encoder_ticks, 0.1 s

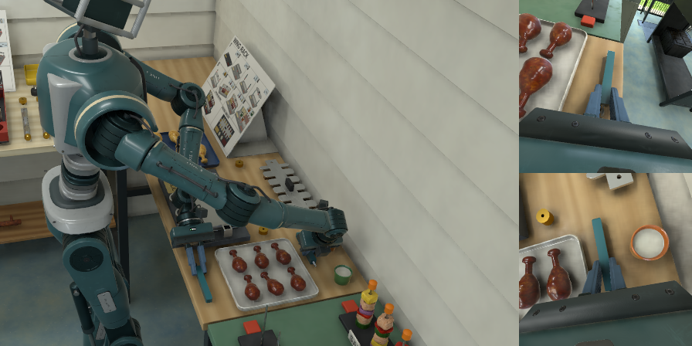R joints 65 36 -88 43 -62 65 -93, 564 -271 17, 1 50 -87, 100 -5 -1, 15. L joints 66 -13 -127 83 -8 -16 -96, 244 -268 16, -2 -82 -57, -100 3 -1, 16. Torso joints 499. Base. Camera -150 -1492 1209, 33 76 -56, 93 -34 9
2782,2455,1044,2539,1346,2783,991,15,2794,1902,600,2988,1963,1864,956,16,499,0,0,2048

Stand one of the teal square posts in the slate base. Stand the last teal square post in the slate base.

2814,2509,1036,2643,1337,2781,1097,11,2872,1912,609,3073,2032,1831,991,11,499,0,0,2048
